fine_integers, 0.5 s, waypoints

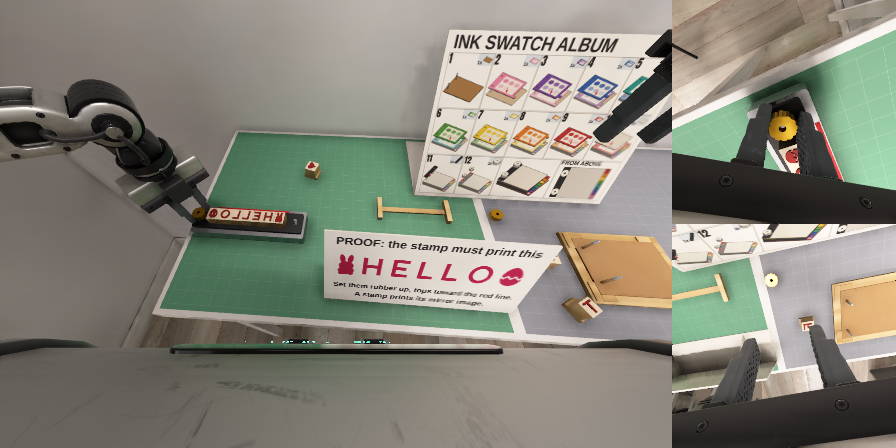R 355 -372 241, 0 0 -100, -3 -100 0, 47. L 364 282 46, 0 0 -100, 75 -66 0, 25. Base. Head 0 59. Camera 108 0 421, 52 0 -86, 0 -100 0
35459,-37208,24052,-31377,412,32,4730,36422,28190,4616,-28584,-12924,-20,2463,0,0,0,13,10288

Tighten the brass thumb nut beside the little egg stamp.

35462,-37197,24123,-31398,445,19,4730,36422,28190,4616,-28557,-12977,1,4021,-19,2,-1,-5,10240
